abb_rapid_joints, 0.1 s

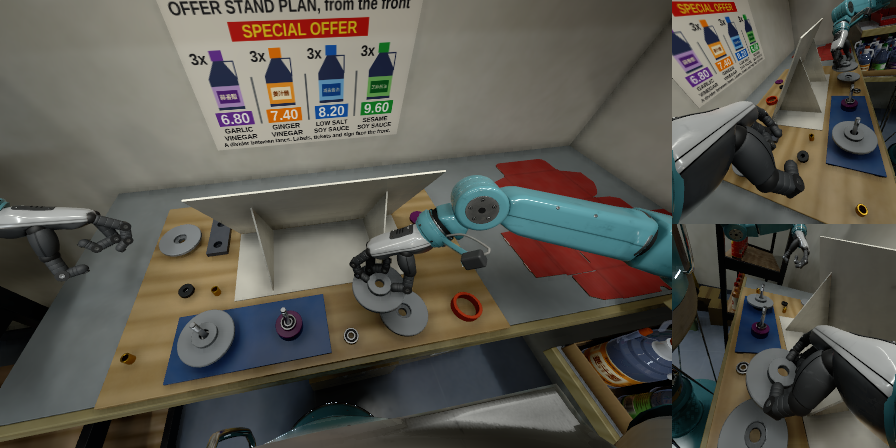R joints 60 61 -70 126 92 -54 1, 326 -127 103, -34 18 -92, 49 87 0, 24, tips 17 20 106, 16 73 108, 6 45 63. L joints 36 52 -6 89 99 -100 -23, 419 340 163, -36 -30 -88, -64 77 0, 26, tips 16 -18 107, 17 -76 107, 6 -44 74. Torso joints 353. Base. Camera 130 -13 526, 65 -11 -75, -16 -99 0
T_ROB_R: MoveAbsJ [60.2,61.4,-69.6,126.0,92.4,-53.5,1.3], vmax, fine, tool0;
T_ROB_R: g_MoveTo 24.2;
T_ROB_R: Set_thumb [17.0,19.7,106.5];
T_ROB_R: Set_index [16.5,73.2,107.7];
T_ROB_R: Set_middle [6.3,44.6,63.1];
T_ROB_L: MoveAbsJ [35.7,52.4,-5.9,89.0,98.8,-100.2,-23.1], vmax, fine, tool0;
T_ROB_L: g_MoveTo 26.4;
T_ROB_L: Set_thumb [16.1,-18.2,106.6];
T_ROB_L: Set_index [16.8,-75.6,107.2];
T_ROB_L: Set_middle [6.2,-43.7,73.9];
Set_torso [352.9];
Set_base [0.0,0.0,0.0];

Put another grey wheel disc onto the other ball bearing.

T_ROB_R: MoveAbsJ [62.3,54.5,-70.3,128.5,85.3,-55.1,12.7], vmax, fine, tool0;
T_ROB_R: g_MoveTo 9.3;
T_ROB_R: Set_thumb [17.3,26.1,104.6];
T_ROB_R: Set_index [17.6,66.1,105.7];
T_ROB_R: Set_middle [6.3,44.7,63.3];
T_ROB_L: MoveAbsJ [35.7,52.5,-5.9,89.0,98.8,-100.2,-23.1], vmax, fine, tool0;
T_ROB_L: g_MoveTo 26.2;
T_ROB_L: Set_thumb [16.2,-18.3,106.2];
